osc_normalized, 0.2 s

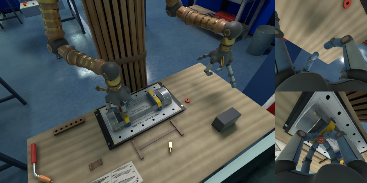R 373 -89 112, 1 2 -100, -25 97 2, 27, tips 0 -23 178, 22 0 178, 1 24 178, -24 1 178. L 298 525 153, 0 0 -100, 20 -98 0, 31, tips 0 26 162, 146 0 157, 0 -25 163, -145 0 158. Base. Camera 885 -69 813, -65 11 -75, 23 97 -6

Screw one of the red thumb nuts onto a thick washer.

[-0.002, 0.001, 0.006, -0.011, 0.003, -0.602, 0.88, 0.000, 0.000, 0.000, 0.000, 0.000, 0.000, 0.000, 0.000, 0.000, 0.000, 0.000, 0.000, -0.001, 0.002, -0.001, 0.000, 0.000, 0.000, 0.68, 0.000, 0.000, 0.000, 0.000, 0.000, 0.000, 0.000, 0.000, 0.000, 0.000, 0.000, 0.000, 0.000, 0.000, 0.000]
